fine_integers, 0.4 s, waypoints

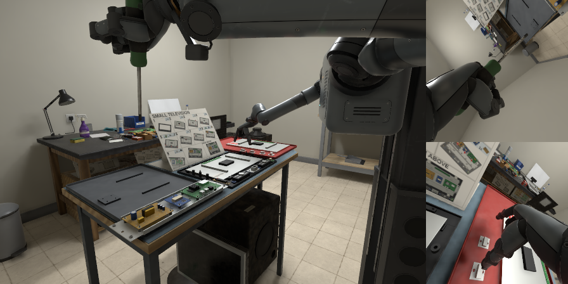R 506 -564 64, 3 -1 -100, 85 -53 3, 70, tips 16 -12 122, 29 105 124, 6 44 80, -13 40 67. L 514 492 453, 88 45 -12, -44 89 13, 0, tips 23 -36 94, 25 -44 66, 6 -38 65, -13 -38 60. Base. Camera 202 795 370, 34 -92 -22, -94 -34 -1
50572,-56379,6391,27258,15185,340,7024,1649,-1228,12204,2896,10506,12375,560,4386,7975,-1309,4007,6669,51364,49237,45320,-2920,16907,4525,0,2293,-3555,9361,2489,-4426,6593,560,-3817,6550,-1305,-3790,5955,0,0,0

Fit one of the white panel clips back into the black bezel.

50579,-56380,6177,27258,15187,340,5639,1645,-183,12386,2698,9021,12470,560,4386,7475,-1314,3988,6666,51363,49236,45328,-2922,16923,4522,0,2267,-3610,9368,2478,-4513,6387,560,-3738,5956,-1329,-3784,5954,0,0,1
